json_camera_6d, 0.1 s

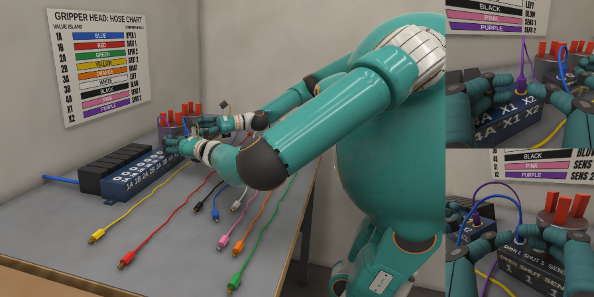R -106 -68 1178, -99 12 -10, -14 -39 91, 11, tips 0 -16 130, 12 6 126, -12 19 133. L -151 -28 1063, -63 -21 74, 77 -19 61, 17, tips 0 18 130, 12 -16 131, -12 -16 131. Base. Camera 391, -1 -95 -32
{"right": {"position": [-0.106, -0.068, 1.178], "rotation": [-0.070, -0.914, -0.401, -0.142, -0.388, 0.911], "gripper": 0.011, "thumb": [0.000, -0.016, 0.130], "index": [0.012, 0.006, 0.126], "middle": [-0.012, 0.019, 0.133]}, "left": {"position": [-0.151, -0.028, 1.063], "rotation": [-0.014, -0.959, -0.284, 0.773, -0.191, 0.605], "gripper": 0.017, "thumb": [0.000, 0.018, 0.130], "index": [0.012, -0.016, 0.131], "middle": [-0.012, -0.016, 0.131]}, "base": [0.000, 0.000, 0.000]}

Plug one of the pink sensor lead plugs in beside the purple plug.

{"right": {"position": [-0.083, -0.078, 1.188], "rotation": [-0.091, -0.905, -0.416, -0.245, -0.384, 0.890], "gripper": 0.020, "thumb": [0.000, -0.019, 0.130], "index": [0.012, 0.016, 0.129], "middle": [-0.012, 0.019, 0.131]}, "left": {"position": [-0.134, -0.023, 1.027], "rotation": [-0.034, -0.974, -0.225, 0.822, -0.156, 0.548], "gripper": 0.021, "thumb": [0.000, 0.020, 0.130], "index": [0.012, -0.018, 0.131], "middle": [-0.012, -0.019, 0.130]}, "base": [0.000, 0.000, 0.000]}
